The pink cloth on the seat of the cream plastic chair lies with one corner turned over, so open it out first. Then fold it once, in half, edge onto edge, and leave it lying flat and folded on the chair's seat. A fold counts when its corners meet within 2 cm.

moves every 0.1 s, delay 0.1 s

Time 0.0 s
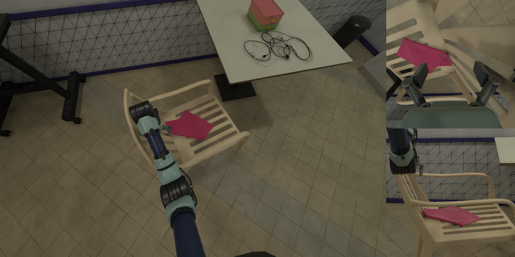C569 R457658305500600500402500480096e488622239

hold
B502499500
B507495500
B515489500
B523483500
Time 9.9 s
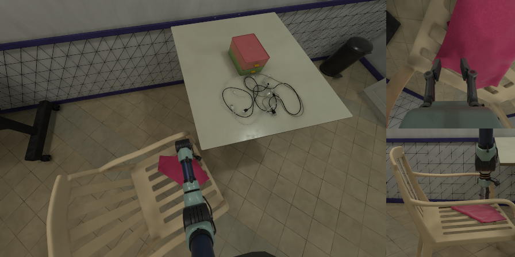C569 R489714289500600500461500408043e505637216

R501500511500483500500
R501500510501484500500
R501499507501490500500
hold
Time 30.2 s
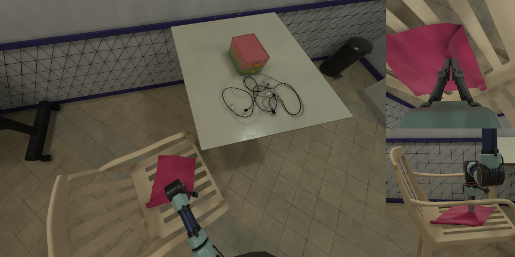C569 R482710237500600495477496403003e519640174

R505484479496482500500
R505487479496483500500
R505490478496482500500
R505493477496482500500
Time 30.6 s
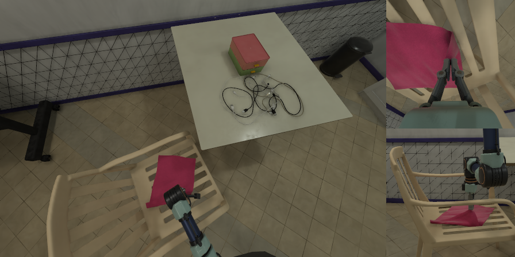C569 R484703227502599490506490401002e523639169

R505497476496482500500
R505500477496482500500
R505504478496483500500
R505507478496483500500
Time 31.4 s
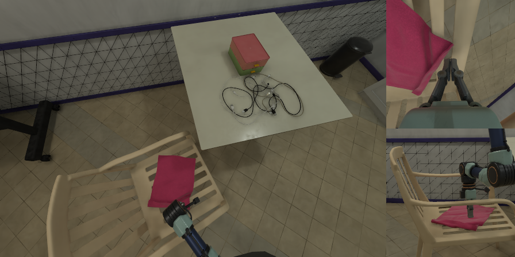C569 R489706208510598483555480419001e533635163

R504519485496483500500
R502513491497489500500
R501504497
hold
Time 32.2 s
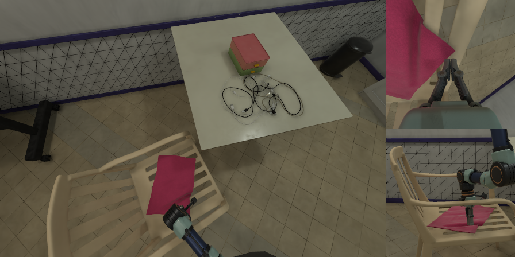C569 R490713203514597480570476433001e536635166

R476495505505512501500
R466493507507516502500
R464492507507516502500
R465493506507517502500
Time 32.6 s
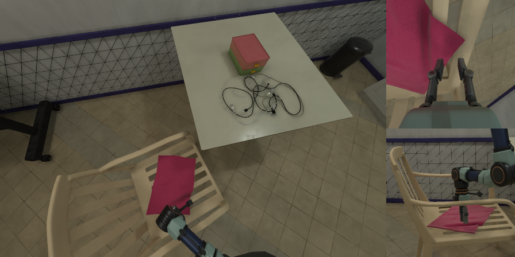C569 R480711205510599486558483420033e536636170

R465495505507517503500
R464498505506517503500
R465499504505517502500
R465501503503518502500
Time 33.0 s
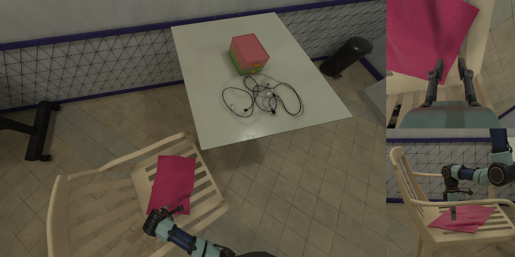C569 R465709207505600494536493407033e531639178

R466503501502519502500
R466505500502519501500
R466505500502518501500
R465505500502518502500
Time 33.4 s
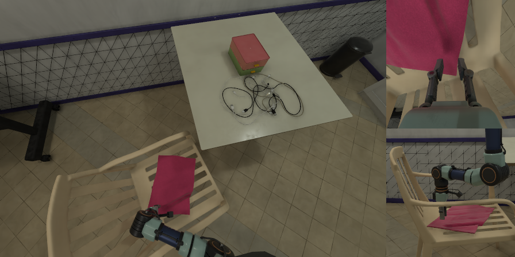C569 R452710208502600497513497401033e522641184

R466505500502518502500
R477504499502512501500
R491502500501505501500
R500500500
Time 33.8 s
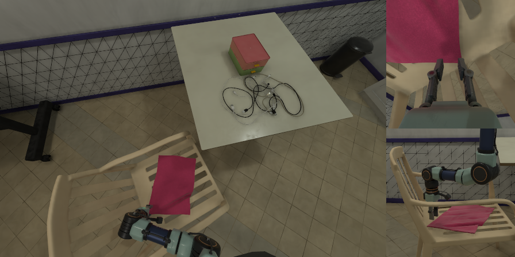C569 R438713208501600500489500401033e511642188

hold
hold
R499506500
R499515499
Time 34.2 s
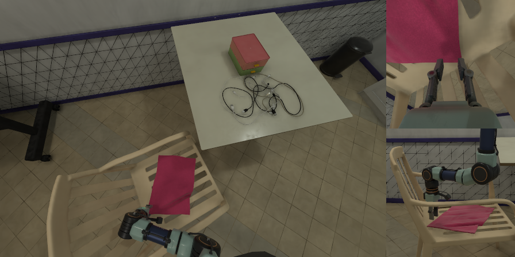C569 R438713208500600500488500401033e511642188

R499519499
R499518499
R499515500
R500513500
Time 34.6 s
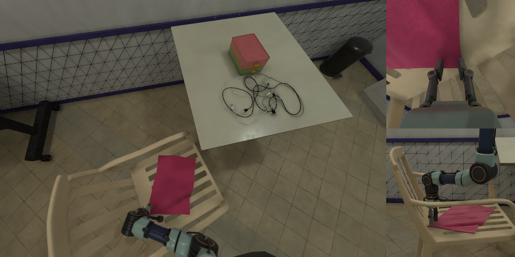C569 R438721207500600500488500401033e509642189

R500508500
hold
hold
R500502500500500500490
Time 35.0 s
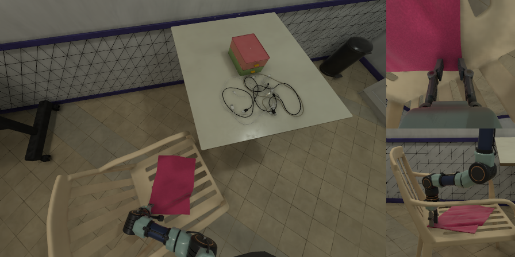C569 R438723208500600500488500401033e508642189

R500502500500500500490
R501502500500500500490
R501502500500500500490
R501503500500500500490
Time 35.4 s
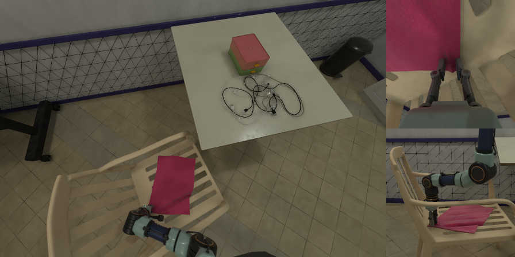C569 R437723208500600500488500401021e508641189

R501503499500500500492
R502502499500500499493
R502502500500500499495
hold
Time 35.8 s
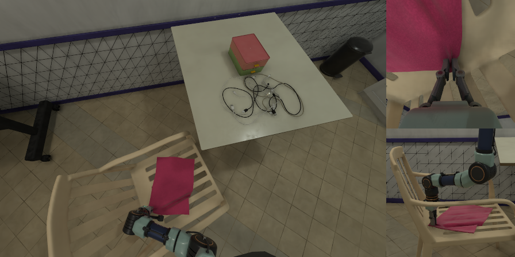C569 R437723208500600500488500401005e508641189

hold
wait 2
R502493503
R502484506
R502478510500499500490
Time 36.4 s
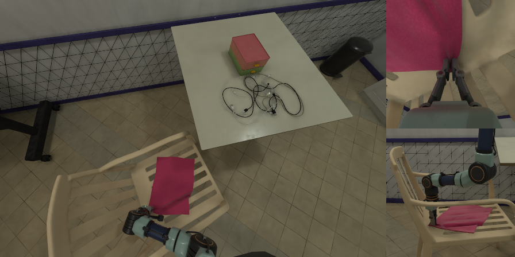C569 R438722208500600500488500401004e508642189

R501473513
R501468519
R502463526500499499500
R503463534
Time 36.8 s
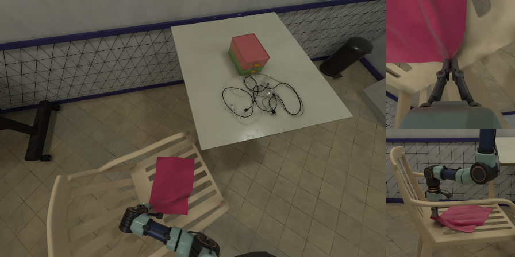C569 R438710214499600500489500401004e510642188

R503466539500498499500
R503472544
R504479549501498499500
R504488552
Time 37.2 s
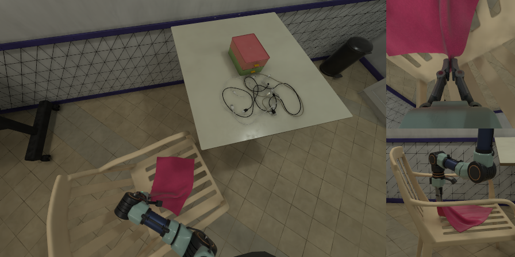C569 R440696229500600499491499400004e506641191

R505497552501498500500
R505507552501498500500
R505516550
R504524545501499500500
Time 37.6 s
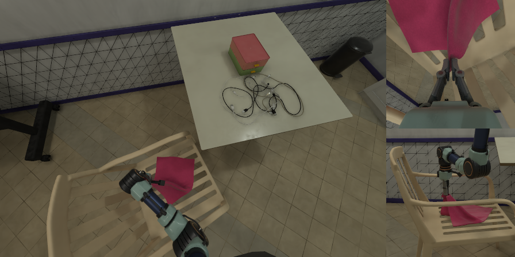C569 R442695251500600499494499400004e498640200

R504529540501498500500
R503528531
R502524522502499500500
R501514511
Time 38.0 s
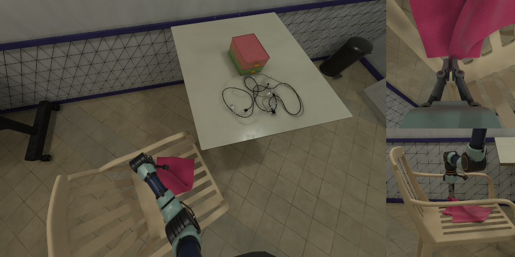C569 R443707268500600499495499400004e492636211

R501505503501499500500
hold
hold
R500510506500499500500
